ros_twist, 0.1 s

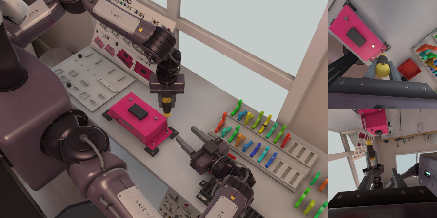R 374 -269 237, 14 99 -6, -99 14 4, 50. L 450 -114 195, -1 -1 -100, 68 -73 0, 31. Base. Camera -76 -599 1038, 46 44 -77, 69 -73 0

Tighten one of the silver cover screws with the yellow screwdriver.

right_twist: {linear: {x: 0.000, y: 0.000, z: 0.000}, angular: {x: 0.00, y: 0.00, z: 0.00}}
right_gripper: {position: 0.050}
left_twist: {linear: {x: 0.000, y: 0.000, z: 0.000}, angular: {x: -0.01, y: 0.03, z: 2.19}}
left_gripper: {position: 0.000}
cmd_vel: {linear: {x: 0.000, y: 0.000}, angular: {z: 0.00}}
